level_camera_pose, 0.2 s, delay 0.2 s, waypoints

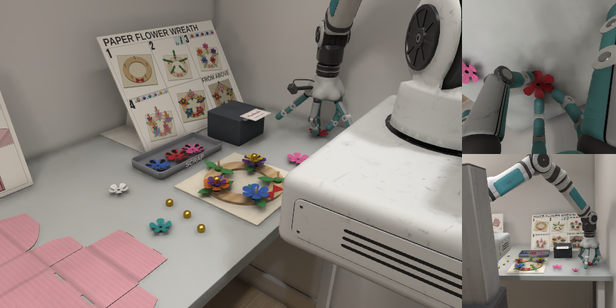R 261 419 1022, 0 100 0, 58 0 81, 40, tips 0 -26 147, 113 -37 129, 17 23 147, -16 23 147, -113 -37 129. Base. Camera 442, 1 45 89, 100 -3 0
R565605505500600500558500581040t500500500i500500500m500500500r500500500l500500500 B500500500

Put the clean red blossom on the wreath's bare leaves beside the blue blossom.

R565605506500600500558500581022t500506499i499500501m497496499r503496499l502500502
